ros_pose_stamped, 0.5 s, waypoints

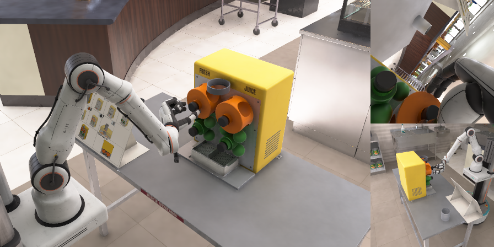R 697 -27 283, 100 0 0, 0 100 -8, 61, tips 19 23 177, 33 105 178, 9 106 178, -14 58 93, -30 55 85. Base. Camera -297 -970 1135, 59 58 -56, 69 -72 -1
pose: {position: {x: 0.6972, y: -0.0270, z: 0.2827}, orientation: {x: -0.025, y: 0.708, z: -0.028, w: 0.705}}
gripper: {position: 0.0609}
thumb: {thumb_x: 0.0193, thumb_y: 0.0232, thumb_z: 0.1773}
index: {index_x: 0.0331, index_y: 0.1053, index_z: 0.1783}
middle: {middle_x: 0.0087, middle_y: 0.1056, middle_z: 0.1778}
ring: {ring_x: -0.0139, ring_y: 0.0575, ring_z: 0.0934}
little: {little_x: -0.0300, little_y: 0.0554, little_z: 0.0846}
base: {forward: 0.0000, left: 0.0000, turn_left: 0.000}

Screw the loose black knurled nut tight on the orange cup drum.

pose: {position: {x: 0.6984, y: -0.0435, z: 0.2981}, orientation: {x: -0.037, y: 0.708, z: -0.037, w: 0.704}}
gripper: {position: 0.0571}
thumb: {thumb_x: 0.0213, thumb_y: 0.0272, thumb_z: 0.1761}
index: {index_x: 0.0341, index_y: 0.1053, index_z: 0.1782}
middle: {middle_x: 0.0088, middle_y: 0.1054, middle_z: 0.1778}
ring: {ring_x: -0.0139, ring_y: 0.0575, ring_z: 0.0930}
little: {little_x: -0.0298, little_y: 0.0556, little_z: 0.0841}
base: {forward: 0.0000, left: 0.0001, turn_left: 0.001}
